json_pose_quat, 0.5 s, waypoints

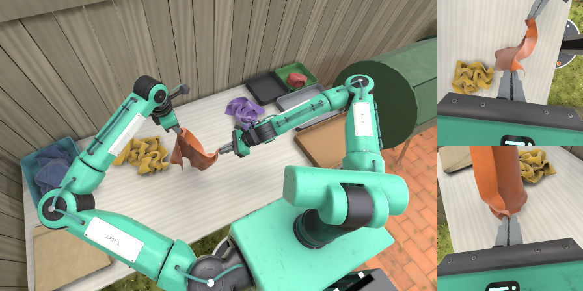R 491 -2 212, 30 73 -61, 93 -37 1, 2. L 551 154 389, -1 -23 -97, -100 6 0, 2. Base. Camera 47 252 1067, 47 -25 -85, -44 -90 2
{"right": {"position": [0.491, -0.002, 0.212], "rotation": [0.243, -0.742, -0.506, -0.367], "gripper": 0.002}, "left": {"position": [0.551, 0.154, 0.389], "rotation": [0.085, 0.680, -0.724, 0.080], "gripper": 0.002}, "base": [0.000, 0.000, 0.000]}

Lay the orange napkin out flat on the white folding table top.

{"right": {"position": [0.513, -0.046, 0.263], "rotation": [0.202, -0.734, -0.596, -0.254], "gripper": 0.001}, "left": {"position": [0.552, 0.153, 0.382], "rotation": [0.078, 0.689, -0.717, 0.074], "gripper": 0.004}, "base": [0.000, 0.001, 0.000]}
